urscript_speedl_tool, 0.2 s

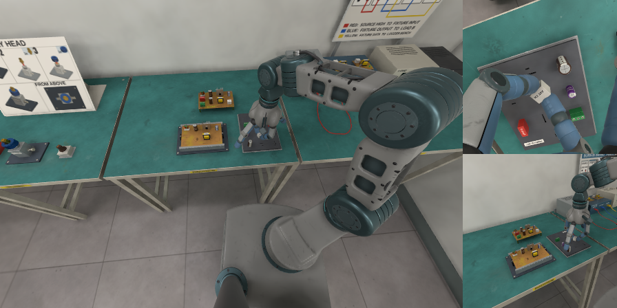R 114 556 419, 0 100 0, -53 0 85, 11, tips 0 -14 157, 107 0 151, 0 16 158, -113 0 147. Camera 643, 0 86 51, 100 0 0

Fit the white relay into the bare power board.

speedl(in_tool([0.030, 0.023, -0.001, 0.01, 0.00, -0.71]), a=5)
rq_move(255)
set_thumb([0.000, 0.000, 0.000])
set_index([0.000, 0.000, 0.000])
set_middle([0.000, 0.000, 0.000])
set_ring([0.000, 0.000, 0.000])
